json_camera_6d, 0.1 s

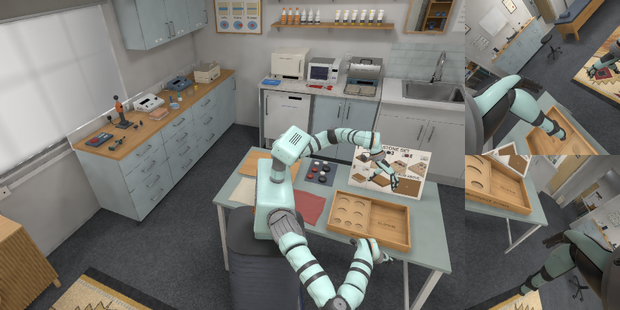R 616 475 1192, 7 82 57, 96 -20 18, 81, tips 13 -10 103, 18 89 104, 3 90 105. L 658 127 1238, -6 86 51, -81 -34 48, 81, tips 13 10 103, 18 -89 104, 3 -90 105. Base. Camera 1296, -6 -82 -57
{"right": {"position": [0.616, 0.475, 1.192], "rotation": [-0.262, -0.536, 0.802, 0.963, -0.202, 0.179], "gripper": 0.081, "thumb": [0.013, -0.010, 0.103], "index": [0.018, 0.089, 0.104], "middle": [0.003, 0.090, 0.105]}, "left": {"position": [0.658, 0.127, 1.238], "rotation": [-0.581, 0.389, -0.715, -0.812, -0.338, 0.476], "gripper": 0.081, "thumb": [0.013, 0.010, 0.103], "index": [0.018, -0.089, 0.104], "middle": [0.003, -0.090, 0.105]}, "base": [0.000, 0.000, 0.000]}

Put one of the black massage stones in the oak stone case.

{"right": {"position": [0.616, 0.475, 1.192], "rotation": [-0.262, -0.536, 0.803, 0.963, -0.202, 0.180], "gripper": 0.081, "thumb": [0.013, -0.010, 0.103], "index": [0.018, 0.089, 0.104], "middle": [0.003, 0.090, 0.105]}, "left": {"position": [0.687, 0.124, 1.281], "rotation": [-0.661, 0.300, -0.688, -0.748, -0.331, 0.575], "gripper": 0.081, "thumb": [0.013, 0.010, 0.103], "index": [0.018, -0.089, 0.104], "middle": [0.003, -0.090, 0.105]}, "base": [0.000, 0.000, 0.000]}
